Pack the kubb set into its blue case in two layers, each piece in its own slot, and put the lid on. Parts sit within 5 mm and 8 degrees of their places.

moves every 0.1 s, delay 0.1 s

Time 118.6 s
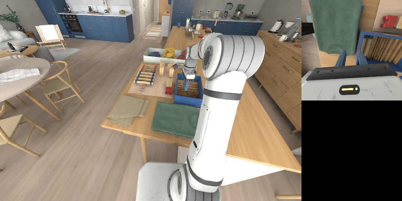C545 R557616399502600494500506600035e546527316 E503546

R499501500 B476504627
B477505632
R499500500500499500500 B477506639
R498500501 B475504645
R501498497 B476506645
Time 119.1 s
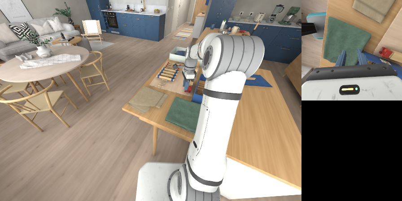C545 R557616398502600493499507600035e547527314 E503546

B476508643
B474506647
B475507647
B479513635
B479510634
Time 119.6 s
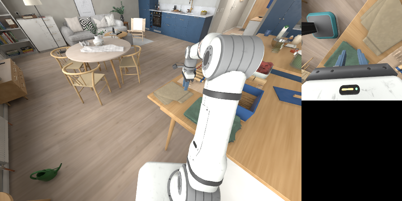C545 R556615399502600494499506600035e545527317 E503546

B476507631
B479512621
R498502503 B480513617
B479510614
B481512608
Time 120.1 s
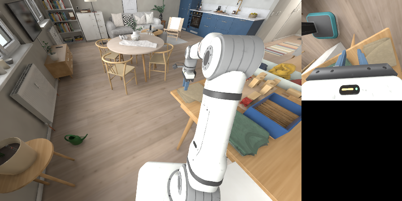C546 R557616398502600493499507600035e548527314 E503546

B483516597
B483514594
B485515587
R502498499 B488518570
R499502503 B490518559
